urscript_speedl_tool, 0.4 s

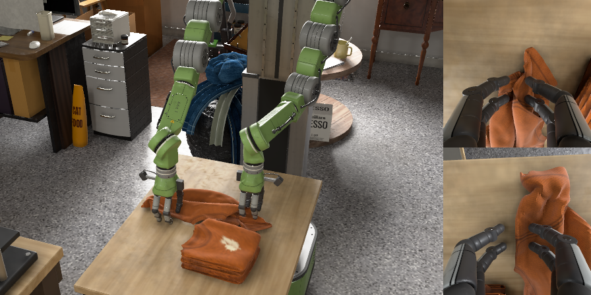R -156 1009 1320, 0 100 0, 33 0 94, 39, tips 19 -28 146, 18 27 146, -18 28 146, -18 -27 147. L 100 993 1320, 0 100 -1, -30 -1 -95, 25, tips 18 21 147, 18 -20 147, -18 -21 146, -18 21 146. Base. Camera 1024, 0 50 86, 100 -1 0

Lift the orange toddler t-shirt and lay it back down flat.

speedl(in_tool([0.000, 0.000, 0.001, 0.00, 0.00, 0.00]), a=5) # right
rq_move(230) # right
set_thumb([0.000, 0.017, -0.004]) # right
set_index([0.000, -0.019, -0.004]) # right
set_middle([0.000, -0.018, -0.005]) # right
set_ring([0.000, 0.021, -0.005]) # right
speedl(in_tool([0.000, 0.000, 0.000, 0.00, 0.00, 0.00]), a=5) # left
rq_move(255) # left
set_thumb([0.000, -0.022, -0.007]) # left
set_index([0.000, 0.027, -0.008]) # left
set_middle([0.000, 0.030, -0.008]) # left
set_ring([0.000, -0.031, -0.009]) # left
set_base([0.000, 0.000, 0.000])
